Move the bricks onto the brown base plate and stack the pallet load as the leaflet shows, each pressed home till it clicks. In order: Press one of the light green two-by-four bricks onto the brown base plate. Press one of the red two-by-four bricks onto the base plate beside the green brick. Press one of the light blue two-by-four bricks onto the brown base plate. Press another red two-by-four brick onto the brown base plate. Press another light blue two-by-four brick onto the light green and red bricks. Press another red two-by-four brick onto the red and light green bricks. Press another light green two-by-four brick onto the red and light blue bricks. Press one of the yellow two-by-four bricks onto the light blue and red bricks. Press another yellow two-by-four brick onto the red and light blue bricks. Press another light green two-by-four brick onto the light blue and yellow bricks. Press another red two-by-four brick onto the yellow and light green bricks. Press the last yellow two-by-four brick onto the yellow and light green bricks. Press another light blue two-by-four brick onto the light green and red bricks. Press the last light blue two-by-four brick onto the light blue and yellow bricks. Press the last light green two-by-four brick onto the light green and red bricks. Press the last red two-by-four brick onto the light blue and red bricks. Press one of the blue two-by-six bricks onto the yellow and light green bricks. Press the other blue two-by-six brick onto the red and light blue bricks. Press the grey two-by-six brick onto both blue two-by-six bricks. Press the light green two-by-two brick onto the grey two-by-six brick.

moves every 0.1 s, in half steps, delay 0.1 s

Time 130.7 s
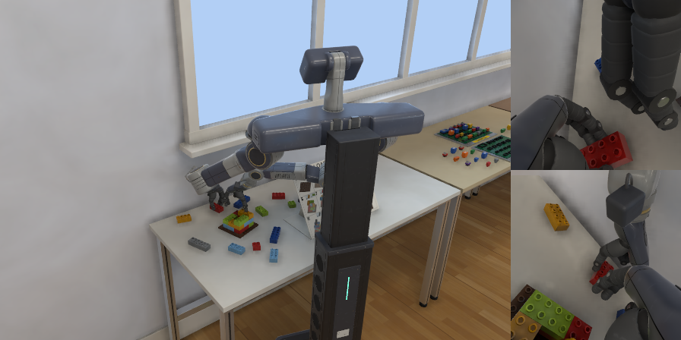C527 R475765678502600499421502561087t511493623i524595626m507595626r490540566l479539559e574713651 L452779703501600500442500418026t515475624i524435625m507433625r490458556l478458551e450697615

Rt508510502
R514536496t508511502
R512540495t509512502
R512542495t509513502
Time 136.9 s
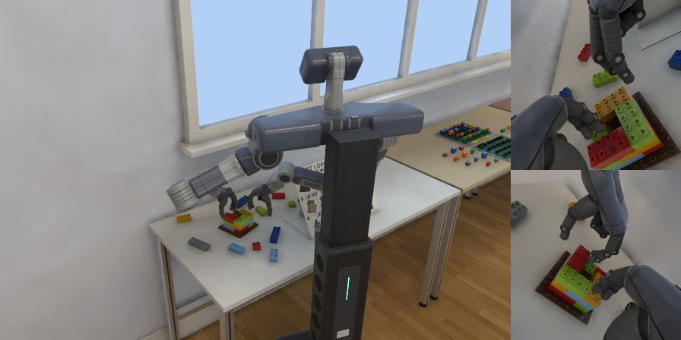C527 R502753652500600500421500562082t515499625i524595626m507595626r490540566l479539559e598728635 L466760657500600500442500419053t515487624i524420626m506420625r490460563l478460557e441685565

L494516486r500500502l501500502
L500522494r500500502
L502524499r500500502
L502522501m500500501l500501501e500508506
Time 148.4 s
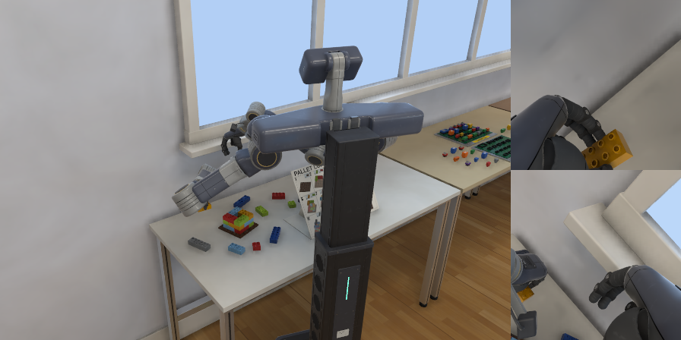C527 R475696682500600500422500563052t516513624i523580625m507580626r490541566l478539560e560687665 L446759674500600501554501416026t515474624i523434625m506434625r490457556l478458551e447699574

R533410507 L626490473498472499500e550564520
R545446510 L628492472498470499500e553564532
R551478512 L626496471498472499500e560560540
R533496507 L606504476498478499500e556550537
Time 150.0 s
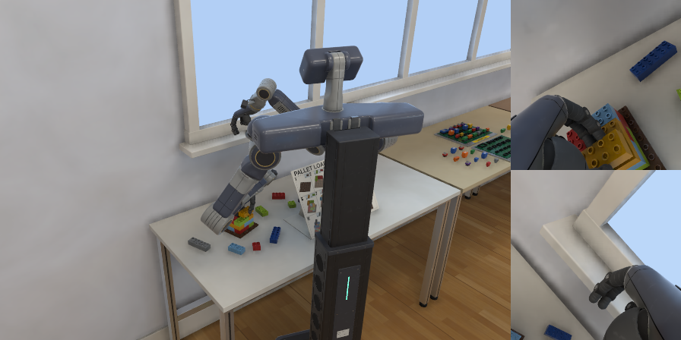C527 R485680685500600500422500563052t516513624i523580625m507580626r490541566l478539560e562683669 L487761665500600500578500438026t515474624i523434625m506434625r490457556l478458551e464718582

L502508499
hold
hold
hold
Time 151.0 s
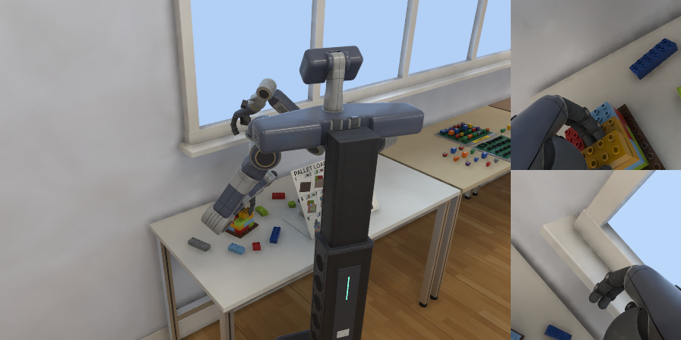C527 R485680685500600500422500563052t516513624i523580625m507580626r490541566l478539560e562683669 L487762665500600500579500439026t514475624i523435625m507434625r490457556l478458551e465718582

L502524499
L502530499
L502526499
L503524497
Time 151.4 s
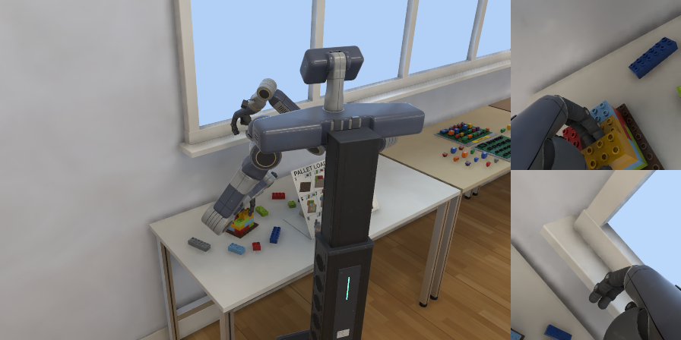C527 R485680684500600500422500563052t516513624i523580625m507580626r490541566l478539560e562683669 L487764665500600501579501439025t514475624i523435624m507435624r490457556l478458551e465718582

Lt504466487i499515495
hold
L503520497t503473492i499511497m499511496
L503510497t501490498i499504499m499504499
L503498497t500501500i499499500m500499500
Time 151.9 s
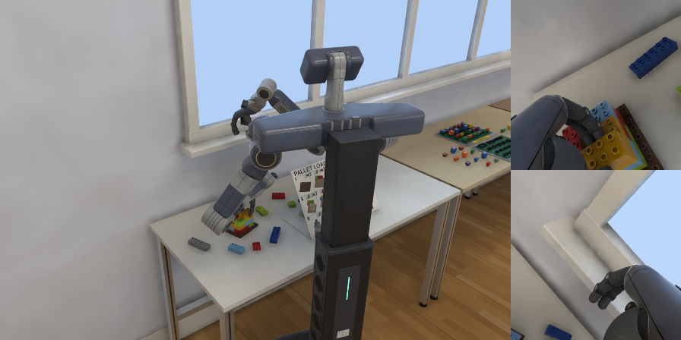C527 R485680685500600500422500563052t516513624i523580625m507580626r490541566l478539560e562683669 L487764665500600501579501439026t514476624i523435624m507435624r490457556l478458551e465718582

L503496497t500502500i499498500m500498500
L503494497t500503500i500497500m500497500
L503480497t500503500i500496500m500496500
L502466499t500510500i501488501m500488501r500501502l501502502
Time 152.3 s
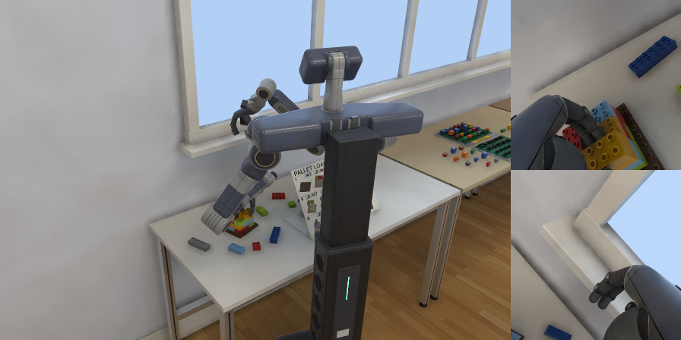C527 R485680685500600500422500563052t516513624i523580625m507580626r490541566l478539560e561683669 L487763665500600500579499439032t514479624i523432625m507431624r490457556l478458551e465718582

L502464499r500502506l500501503
L502470499t501505500r500501504l500502506
L502482499l500500504
Li500499500r500500502l500500502
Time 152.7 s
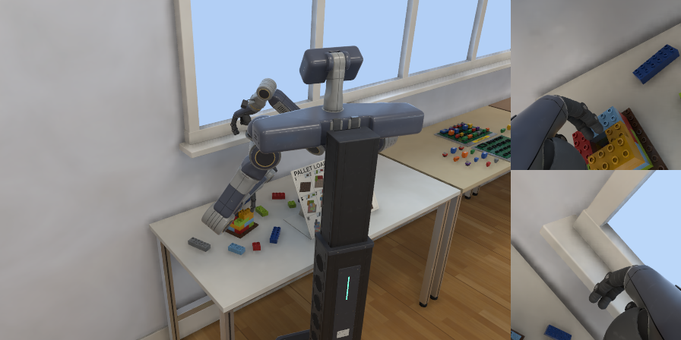C527 R485680685500600500422500563052t516513624i523580625m507580626r490541566l478539560e562683669 L487756665500600500579500439052t515487624i524421626m507420625r490459561l478460556e465718583

Ll500500502
Lr500500502
L500494500r500500502
L496468507502508501500r500500502l501500501
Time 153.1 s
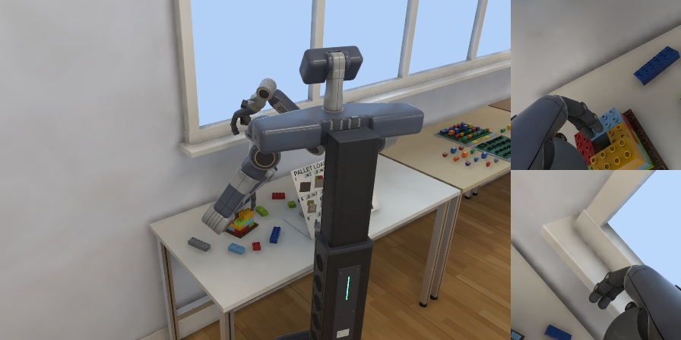C527 R485680685500600500422500563052t516513624i523580625m507580626r490541566l478539560e562683669 L486755665500600500579500439052t515487624i524420626m507420625r490459563l478460558e465718584

L489440516502518501500r500500502
L477442525500536500500
L468458526500552500500r500501501l500501501
L468474503500556500500r500501501
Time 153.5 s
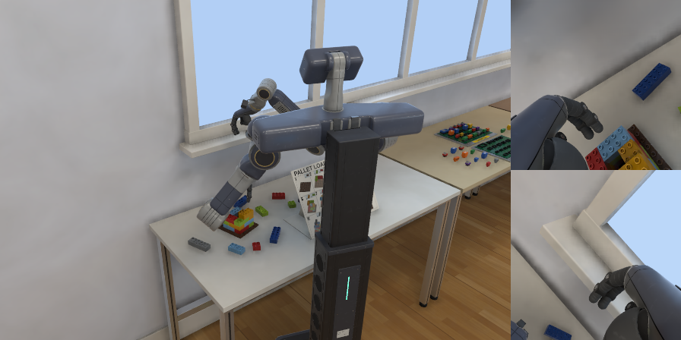C527 R485680685500600500422500563052t516513624i523580625m507580626r490541566l478539560e562683669 L481744670500600500561500420052t515487624i524420626m507420625r490459565l479461559e457713583

L475488477502554501500e449438430
L484498462502546501500
L492502462500534500500
L498502477501518498500
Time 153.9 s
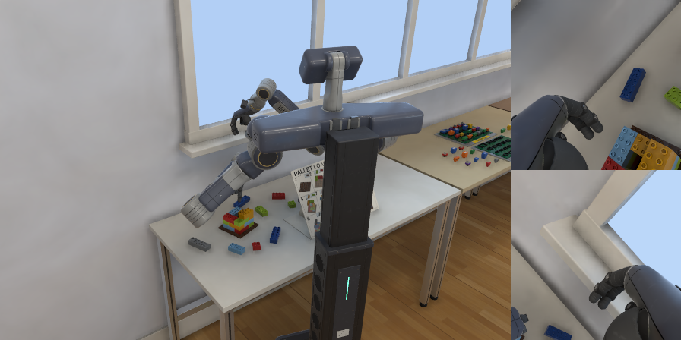C527 R485680685500600500422500563052t516513624i523580625m507580626r490541566l478539560e562683669 L477743664500600500530500405052t515487624i524420626m507420625r490460566l478461560e449700569

L500500492
L502500499500500500500
hold
L502498499
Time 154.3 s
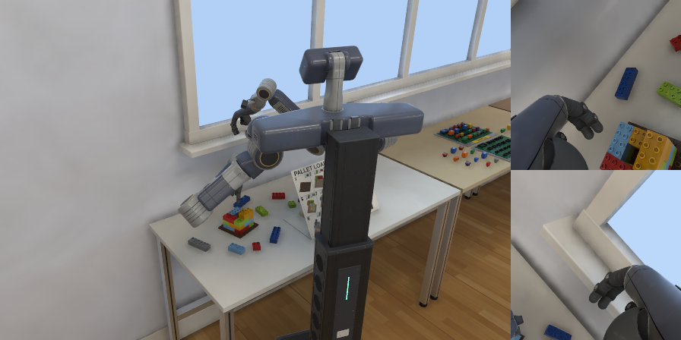C527 R485680685500600500422500563052t516513624i523580625m507580626r490541566l478539560e562683669 L477743663500600500527500404052t515487624i524420626m507420625r490460566l478461560e448699567

R505498495 L501496498500502500500
R514500485500496500500 L499484498500512500500
R523510475500492500500 L497476497500526500500
R533548465500488500500 L495500496500540500500
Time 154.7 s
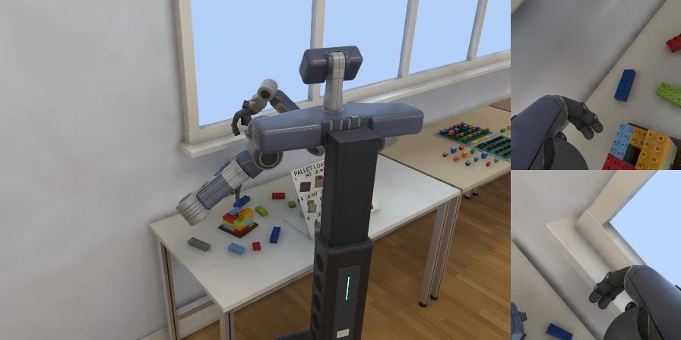C527 R487681682500600500420500561052t516513624i523580625m507580626r490541566l478539560e563685669 L476741663500600500517500402052t515487624i524420626m507420625r490460566l478461560e445694566

R539586459500486500500 L491532493500552500500
R541604457500486500500 L490544483500558500500
R539606459500486500500e564584472 L492544469502556501500
R539604457500486500500e567576467 L496536441502552499500
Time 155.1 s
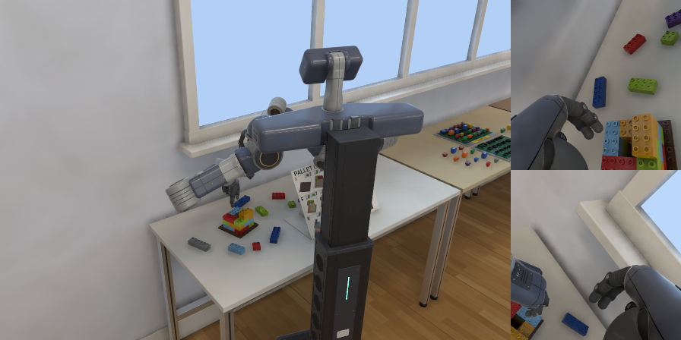C527 R495703673500600500414499552052t516513624i523580625m507580626r490541566l478539560e575704664 L474749659500600500476500403052t515487624i524420626m507420625r490460566l478461560e438678564

R539602457500486500500 L501528413501546498500
R539602457500486500500 L508532398500532500500
R539606457500484500500 L516542392500520500500e521474439
R539606457500484500500 L518552397500512500500e529498440
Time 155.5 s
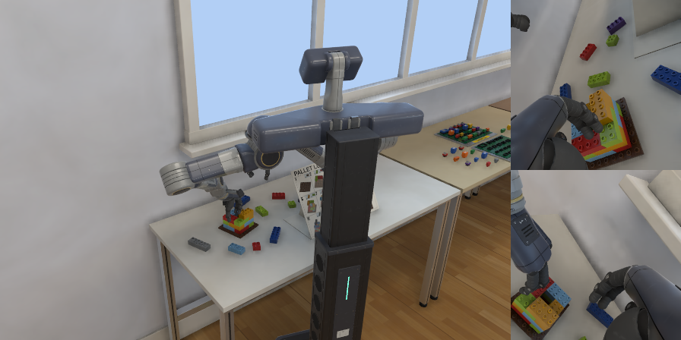C527 R503726664500600501409499542052t516513624i523580625m507580626r490541566l478539560e591720652 L475757638500600500452500412052t515487624i524420626m507420625r490460566l478461560e439664555

R539606457500486500500 L518558412500508500500e528510452
R539608459500486500500 L515558438500506500500e517518476
R539608459500486500500 L510554465e514532487
R539606459501486498500 L506534485
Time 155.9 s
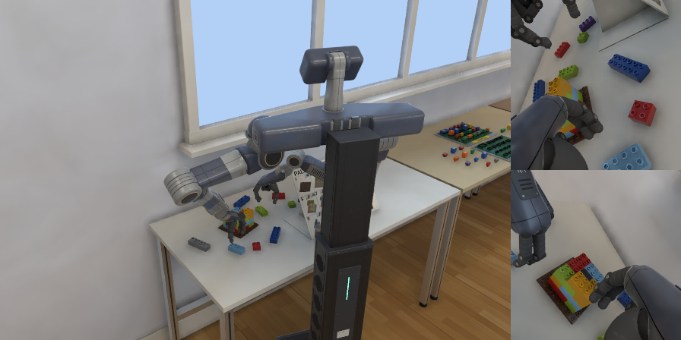C527 R511750655499600500405499531052t515513624i523580625m507580626r490541566l478539560e606729630 L478770624500600501449501414052t515487624i524420626m507420625r490460566l478461560e444668547

R539602459500486500500 L504512495
R533588465500488500500
R523568475500492500500
R514538487500496500500
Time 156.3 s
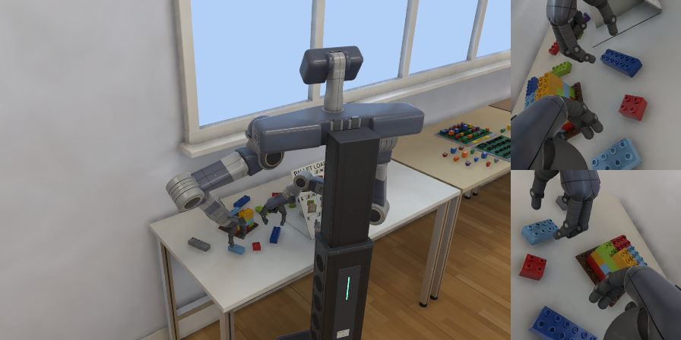C527 R518769648500600500403500523052t515513624i523580625m507580626r490541566l478539560e612730611 L478771624500600500448500414052t515487624i524420626m507420625r490460566l478461560e445670547

hold
R502500499
L502498499
L502500499t500496500i500504500m499503500
L501514498t500495500i500505500m499505500
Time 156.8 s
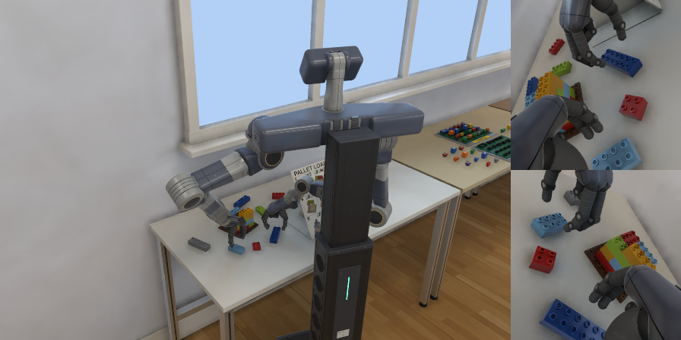C527 R518771647500600500403500522052t515513624i523580625m507580626r490541566l478539560e613730609 L478771624500600500448500414052t515487624i524420626m507420625r490460566l478461560e445670547

L501528498t500495500i500505500m500505500
L499532498500502500500t500495500i500506500m500505500
L500528500t500496500i500506500m500505500
L500516500t500496500i500506500m500505500
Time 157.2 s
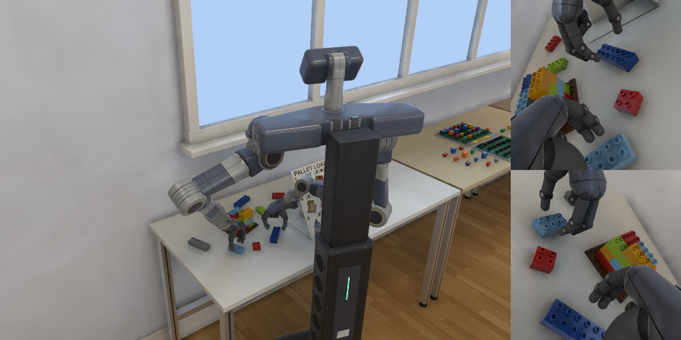C527 R518771647500600500403500522052t515513624i523580625m507580626r490541566l478539560e613730609 L477777624501600500448501415039t515481625i524428626m506427625r490460566l478461560e447677546

Lt500496500i500506500m500505500
Lt500495500i500506500m500505500
Lt500495500i500506500m500505500
Lt499500500i500501500m500505500
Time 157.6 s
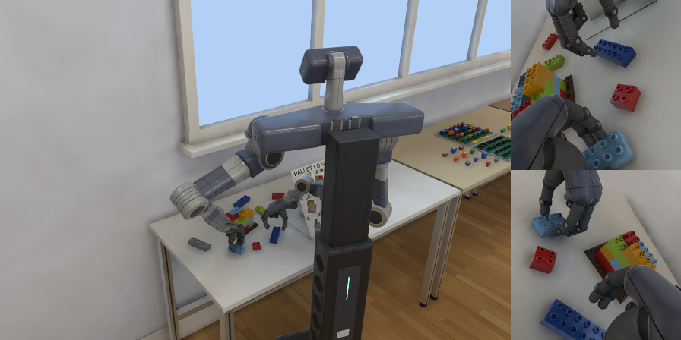C527 R518771647500600500403500522052t515513624i523580625m507580626r490541566l478539560e613730609 L477778624501600500448500415029t515477625i524434626m506433625r490460566l478461560e447677546

Lt501488497i499507498m500504498r500500499l501500499
Lt502474492i498512495m500509495r500500497l501500497
Lt504463486i498517494m499514493
Lt504466487r500500497l501500497
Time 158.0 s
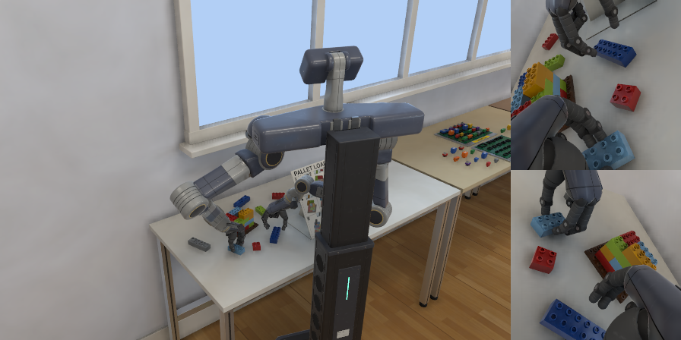C527 R518771647500600500403500522052t515513624i523580625m507580626r490541566l478539560e613730609 L477778623501600500448500415026t515475624i524435625m506434625r490460563l479461557e447677546

Lt504466487i497518494m499515494r500500497l501499497
L504484501r500500497
L505450505r500500497l500500498
L504426524r500500497l500500498
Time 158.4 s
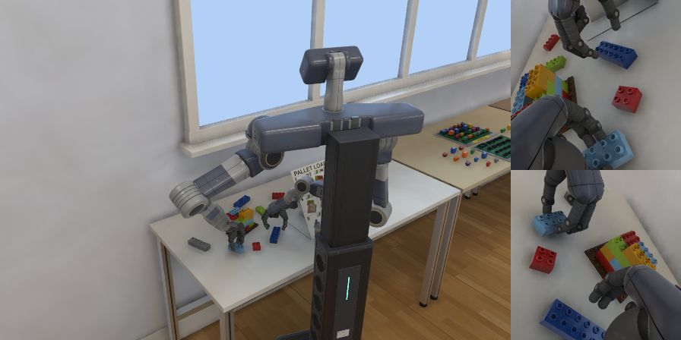C527 R518771647500600500403500522052t515513624i523580625m507580626r490541566l478539560e613730609 L477774624501600500448501415026t515475624i523434626m506434625r490460560l479460554e446673546

L504420553500504500500
L506422581e449446585
L508428598500504500500r499499499l500499499
L508432604500506500500
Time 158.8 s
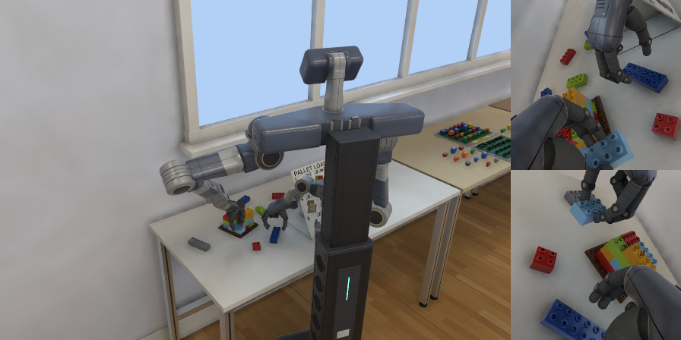C527 R518771647500600500403500522052t515513624i523580625m507580626r490541566l478539560e613730609 L478757640500600500445500416026t515475624i523434626m506434625r490460558l479460553e435661562

L508434604
L508440606500504500500r500499499l500499499e482484595
L508456612500506500500e488496603
L507486602502506501500e497518593
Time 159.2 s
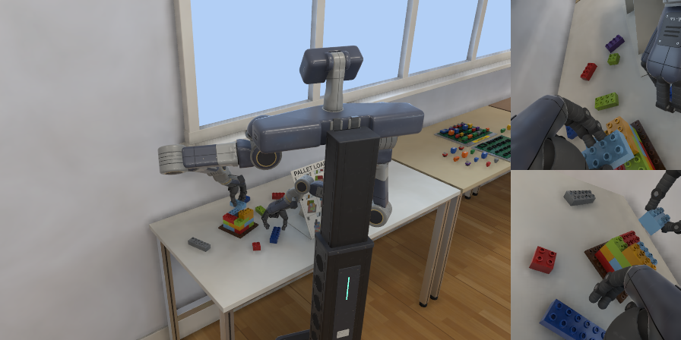C527 R518771647500600500403500522052t515513624i523580625m507580626r490541566l478539560e613730609 L479744665500600499442500419026t515475624i523434626m506434625r490459557l478459551e431658584

L507532572r500499499e505542572
L503562540e508552546
L502568515e509552525
L502554501
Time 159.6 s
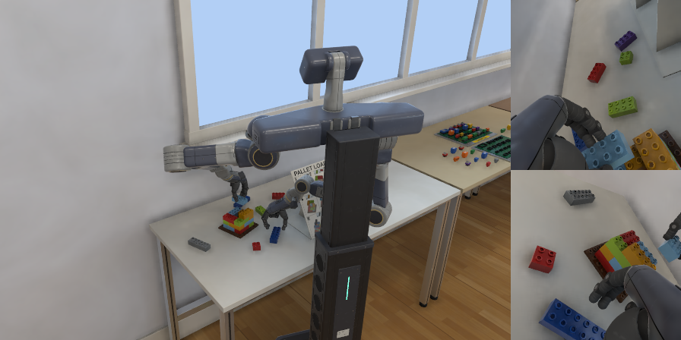C527 R518771647500600500403500522052t515513624i523580625m507580626r490541566l478539560e613730609 L480755676501600500441500419026t515475624i523434626m506434625r490458556l478459551e432668595

L501532496
L501516496
hold
hold
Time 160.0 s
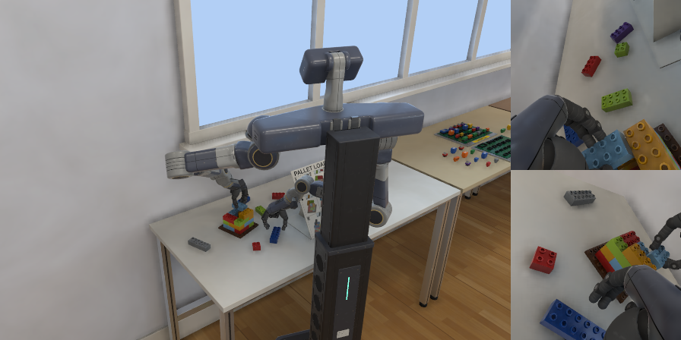C527 R518771647500600500403500522052t515513624i523580625m507580626r490541566l478539560e613730609 L480760676500600500441500419026t515475624i523434626m506434625r490458556l478459551e433672595

hold
L502504499499504498500
L503508497498508493500
L503508497497506495500
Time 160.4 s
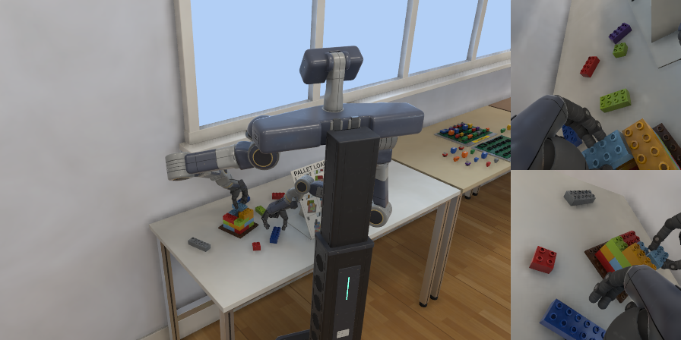C527 R518771647500600500403500522052t515513624i523580625m507580626r490541566l478539560e613730609 L480761676503600499438501421026t515475624i523434626m506434625r490458556l478459551e434675594

L502506499
hold
L502502499
hold
hold
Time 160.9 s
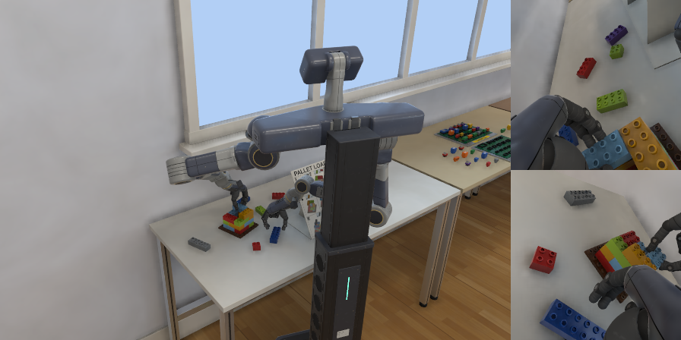C527 R518771647500600500403500522052t515513624i523580625m507580626r490541566l478539560e613730609 L480762676503600498438501422026t516475624i523434626m506434625r490458556l478459551e434676594

L502510499
L502518499t502467488r500499500
L502524499e505514505
L501532498t503466487e507520506
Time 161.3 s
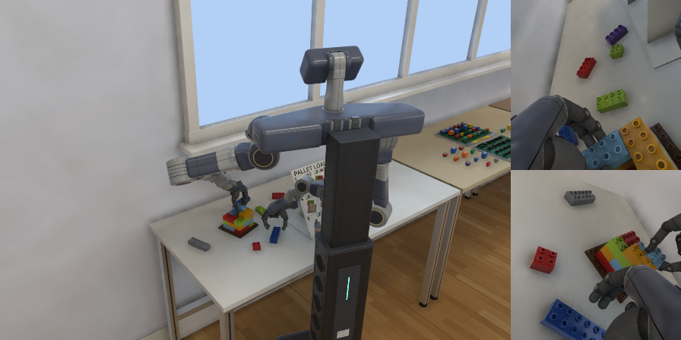C527 R518771647500600500403500522052t515513624i523580625m507580626r490541566l478539560e613730609 L480762676504600499438501422026t515475624i523435625m506435624r490457556l478459551e434677594

L501530498e506518502
Le504512501
hold
hold
L501510498t502474492i499514496m500511496
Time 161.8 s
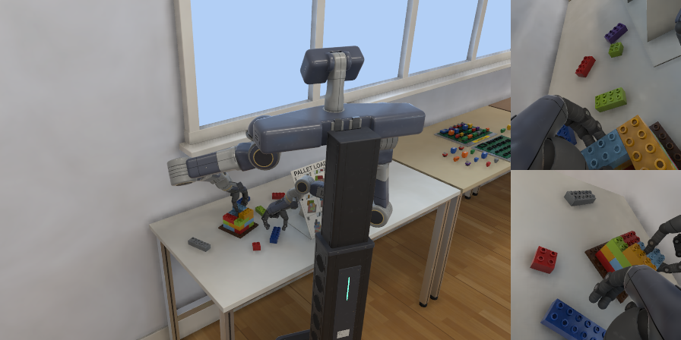C527 R518771647500600500403500522052t515513624i523580625m507580626r490541566l478539560e613730609 L480764676503600499438501422025t515475624i523435625m506435624r490457556l478459551e435677594

L501498498t501491498i500505499m500504499
L501496498t500501500i500499500m500499500
L502490499t500502500i499498500m500498500
L503460497502498501500t499502500i499497500m500497500e492468500
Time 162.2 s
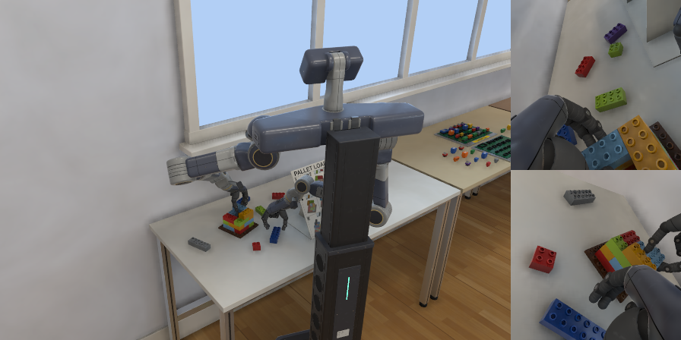C527 R518771647500600500403500522052t515513624i523580625m507580626r490541566l478539560e613730609 L480763676503600498438501422029t516478624i524434626m506434624r490457556l478459551e434677594

L506432502501494502500t500503500i500496500m500496500e486436506
L508434515501484504500t500510500i500488500m500488501r500501502l500501501e489414532
L511450526499474502500t500516500i500481500m500480501r500502506l501502505e498408553
L514460531499468502500t500520500i500477500m500477501r500501504l500501504e504426553
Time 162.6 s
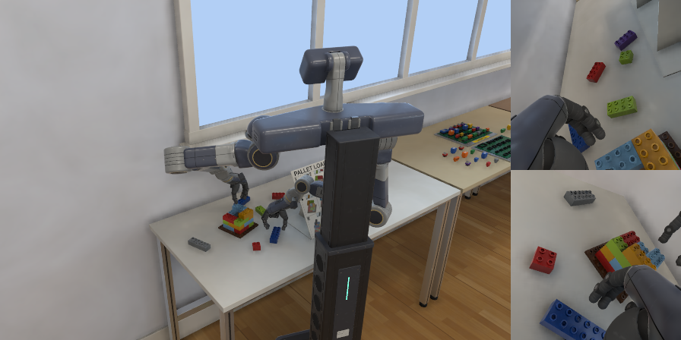C527 R518771647500600500403500522052t515513624i523580625m507580626r490541566l478539560e613730609 L480752677502600499443500418040t515482624i523428626m506428625r490457557l478459551e432664597

Re500496500 L518474532499466502500m500485500l500501503e507476535
L520488531500464500500r500500502l500500502e503534511
L516496532502462501500e505568504
L519502535501456502500r500500502l501500502
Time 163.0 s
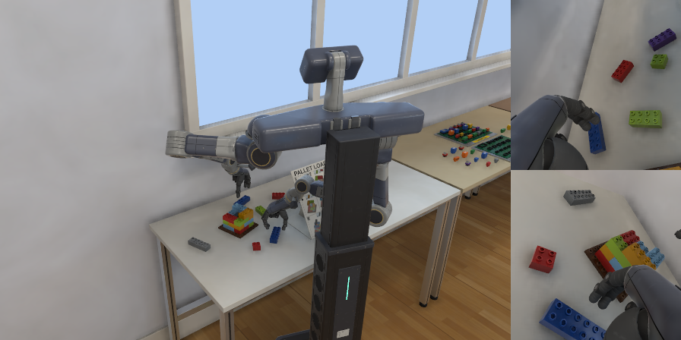C527 R518771647500600500403500522052t515513624i523580625m507580626r490541566l478539560e613731609 L484747685501600499468500405082t515502624i523405626m507405626r490459562l478461556e433663604

L531514538499448502500r500500502
L543530533502440501500l500500502
L554546523502436501500r500500502e558616543
L561560513499436502500e572604553
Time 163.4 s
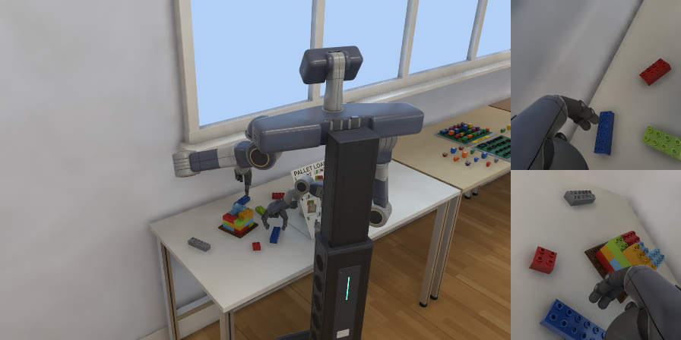C527 R518771647500600500403500522052t515513624i523580625m507580626r490541566l478539560e613730609 L491751693501600500509500400082t515502624i523405626m507405625r490459564l478461559e442686611

L564570508499438502500r500501501e586596557
L556574501499448502500r500501501e581578544
L538572498499466502500e563554526
L519554497499484502500e538530513
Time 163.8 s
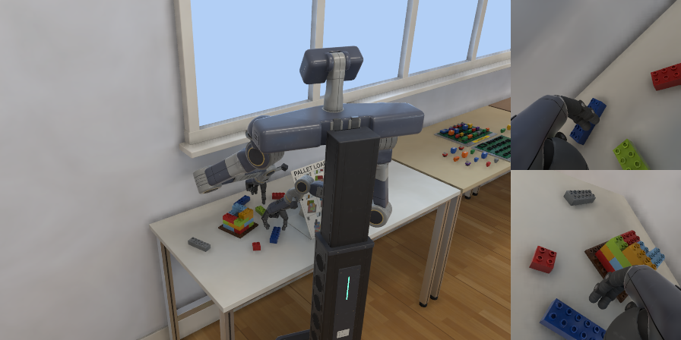C527 R518771647500600500403500522052t515513624i523580625m507580626r490541566l478539560e613730609 L503766695500600500549500413082t515502624i523405626m507405625r490460566l478461559e458703620

L507526496
hold
hold
L502498499
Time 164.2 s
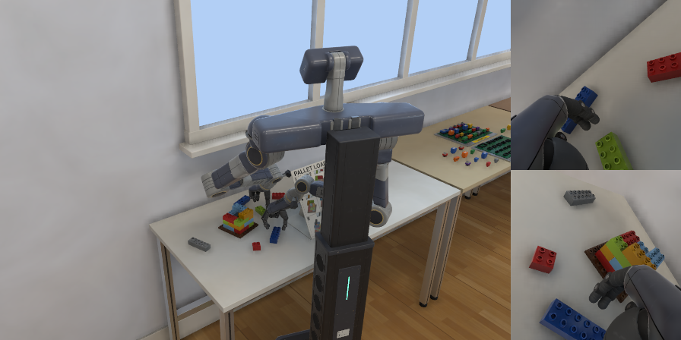C527 R518771647500600500403500522052t515513624i523580625m507580626r490541566l478539560e613730609 L504771695500600500552500415082t515502624i523405626m507405625r490460566l478461559e460704621

L502508499t500495500i500503500m500505500
L500524500
L501532498t500495500i501503500m500505500
L501530498t500496500i501503500m500505500
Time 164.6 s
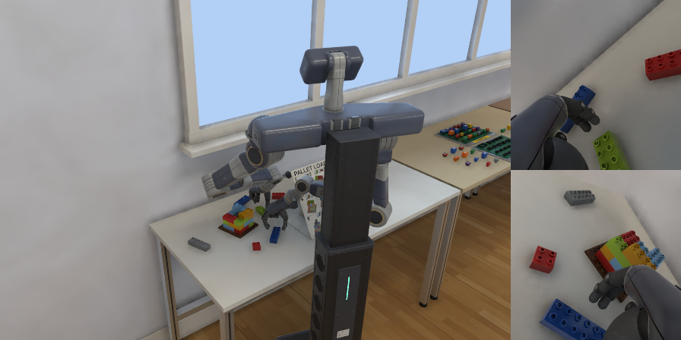C527 R518771647500600500403500522052t515513624i523580625m507580626r490541566l478539560e613730609 L504775695500600500552500415074t515498624i523407626m506410625r490460566l478461559e461706620

L501522498t500496500i500503500m500505500
Lt499496500i500503500m500505500
Lt499496500i500503500m500505500
Lt500496500i500503500m500505500
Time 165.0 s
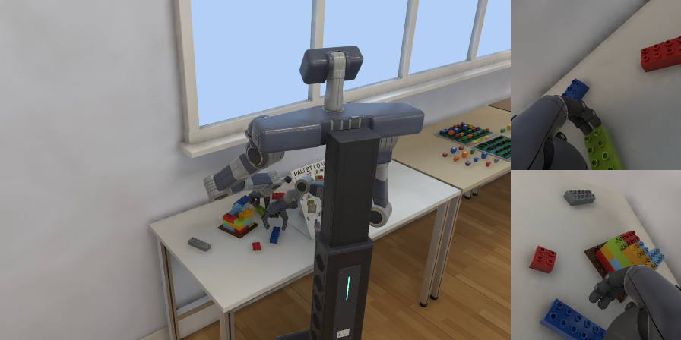C527 R518771647500600500403500522052t515513624i523580625m507580626r490541566l478539560e613730609 L504779695500600500552500415065t515493624i524411626m506415626r490460566l478461559e462707620

Lt500501500i500503500m500501500
Li500503500
Li500504500
hold
Li500504500
L501482498i500504500e493490504
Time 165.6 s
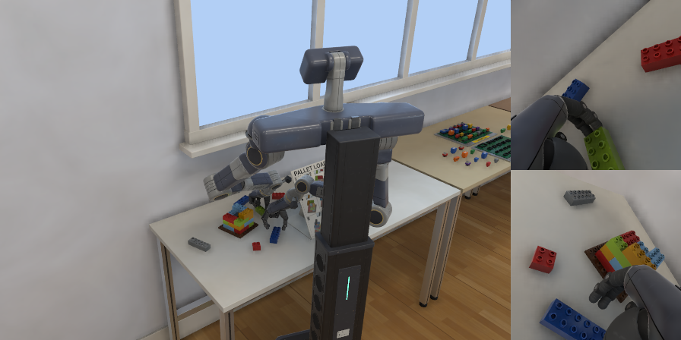C527 R518771647500600500403500522052t515513624i523580625m507580626r490541566l478539560e613730609 L504779695500600500552500415063t515494624i524417626m506417626r490460566l478461559e462707620

L499448498t500499500i500500499e482480505
L488422499t501485500i499505500m500507499r500500499l501500499e471474500
L471412494500498500500t502472497i499511499m500513497r500500497l501500497e463468492
L445414489t502464494i499517498m499517496e453462476
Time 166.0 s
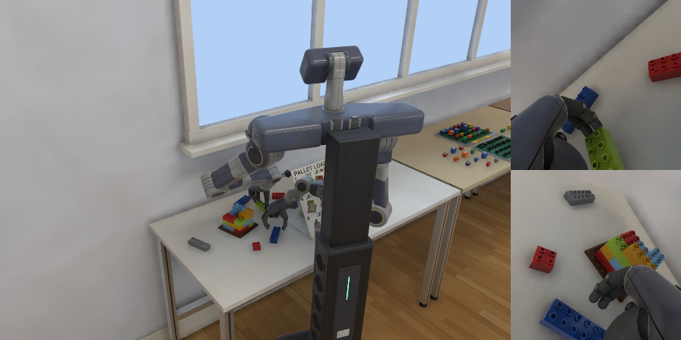C527 R518771647500600500403500522052t515513624i523580625m507580626r490541566l478539560e613730609 L502766695500600500552500415060t515492625i524418626m506418625r490460565l479461559e456701620

L421422486500496500500i499518497r500500497l501500497e445460460
L405430482500494500500t502465493i498520497m499519495r500500497e444460447
L401434474500494500500i498519497l500500498e449460438
L420444451500488500500r500500497l500500498e459470430
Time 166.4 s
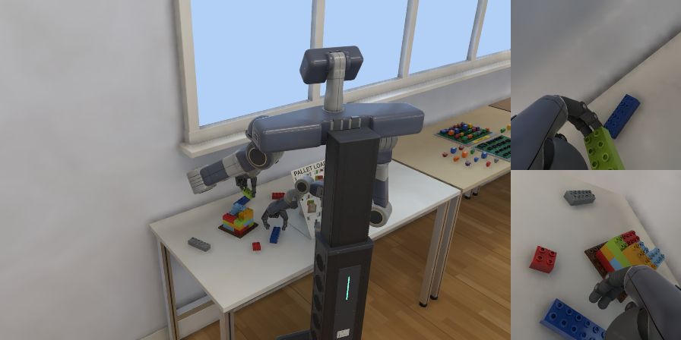C527 R518771647500600500403500522052t515513624i523580625m507580626r490541566l478539560e613730609 L484750691500600501555501417058t515491625i523419625m506419625r491460561l479460555e444693608

L451462416500478500500e473488424
L480484393498472499500r500499497l500499498e489506420
L502502382498470499500e503520424
L513524396499474502500e511524437
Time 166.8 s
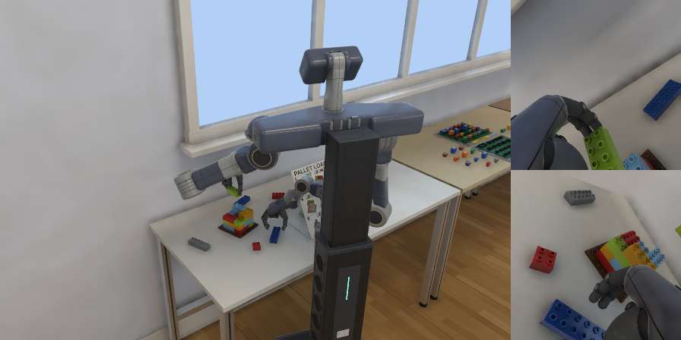C527 R518771647500600500403500522052t515513624i523580625m507580626r490541566l478539560e613730609 L474743672501600501568500427058t515491625i523419625m506419625r491459558l479460553e441693590

L513548425499480502500r499499499l500499499e515524454
L510562455498486499500e514520473
L505564481
L504552495r500499499
